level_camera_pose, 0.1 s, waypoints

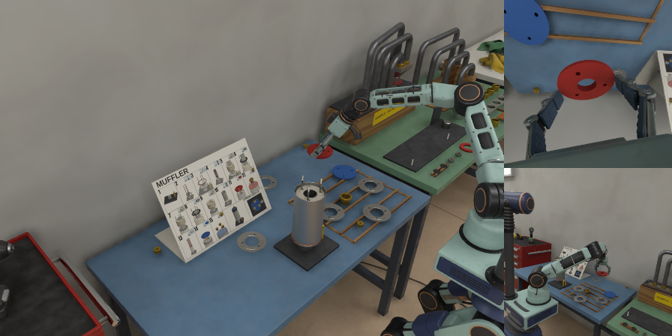R 271 969 1557, -45 86 23, -44 1 -90, 105. Base. Camera 1144, 0 57 82, 100 0 0
R568742639455586523456501410105 B500500500

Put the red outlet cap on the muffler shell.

R563728617453586517468501405101
